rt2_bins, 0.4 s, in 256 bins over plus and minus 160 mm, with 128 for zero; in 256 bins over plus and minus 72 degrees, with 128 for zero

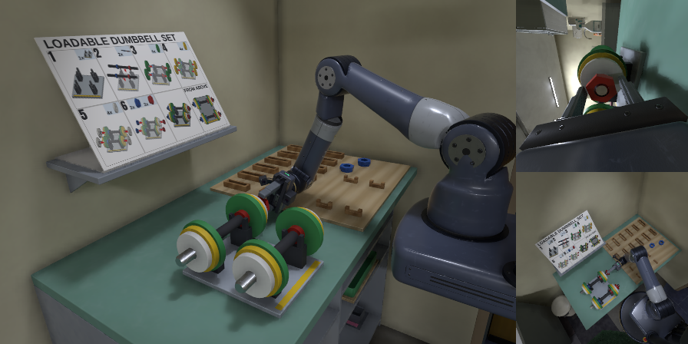R 511 87 84, 2 100 0, 32 0 -95, 61. Base. Camera 28 791 517, 53 -76 -37, -83 -56 -3

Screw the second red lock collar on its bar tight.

0 128 128 128 128 127 128 206 128 128 128
